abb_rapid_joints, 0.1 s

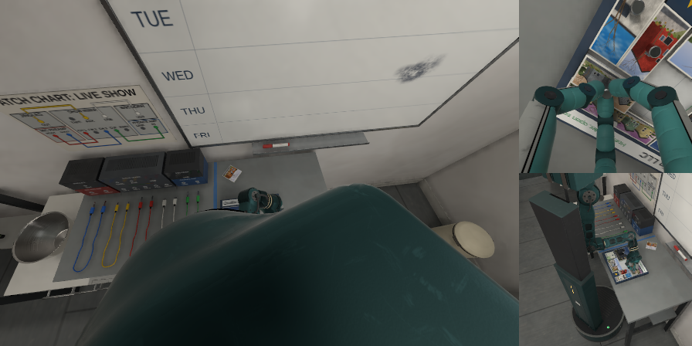R joints 38 -11 106 -46 -89 -101, 209 -221 871, -9 -8 -99, 48 87 -11, 5, tips 0 -10 151, 11 6 151, -8 5 152. Torso joints 811. Base. Head -39 63. Camera 80 -40 1686, 36 -29 -89, -63 -78 0
MoveAbsJ [37.8,-11.2,106.3,-45.9,-88.9,-101.3], vmax, fine, tool0;
g_MoveTo 5.2;
Set_thumb [0.0,-10.1,151.1];
Set_index [11.1,6.4,151.3];
Set_middle [-8.5,4.9,151.5];
Set_torso [811.1];
Set_base [0.0,0.0,0.0];
Set_head [-39.0,62.6];

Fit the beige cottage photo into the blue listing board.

MoveAbsJ [37.9,-12.1,105.4,-45.8,-86.7,-99.0], vmax, fine, tool0;
g_MoveTo 15.9;
Set_thumb [1.0,10.2,138.0];
Set_index [-16.1,-10.7,129.3];
Set_middle [17.5,-8.1,132.6];
Set_base [0.1,0.0,0.0];
